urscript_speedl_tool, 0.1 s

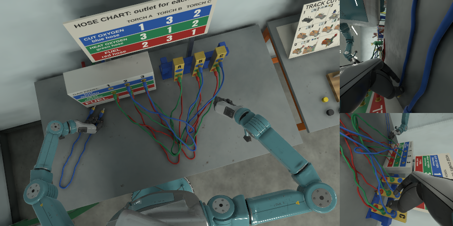R 228 1021 250, 14 77 63, -97 0 22, 10, tips 15 29 125, 15 65 125, 6 44 74. L -353 1260 208, 32 71 63, -91 4 41, 5, tips 15 -33 124, 16 -61 125, 6 -44 74. Base. Camera 1274, 0 98 19, 100 0 0

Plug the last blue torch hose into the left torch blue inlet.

speedl(in_tool([0.000, 0.000, 0.000, 0.00, 0.00, 0.00]), a=5) # right
rq_move(228) # right
set_thumb([0.000, 0.000, 0.000]) # right
set_index([0.000, 0.000, 0.000]) # right
set_middle([0.000, 0.000, 0.000]) # right
speedl(in_tool([0.000, 0.000, 0.000, 0.00, 0.00, 0.00]), a=5) # left
rq_move(254) # left
set_thumb([0.001, -0.010, 0.000]) # left
set_index([0.000, 0.009, 0.000]) # left
set_middle([0.000, 0.000, 0.000]) # left
set_base([0.000, 0.000, 0.00])
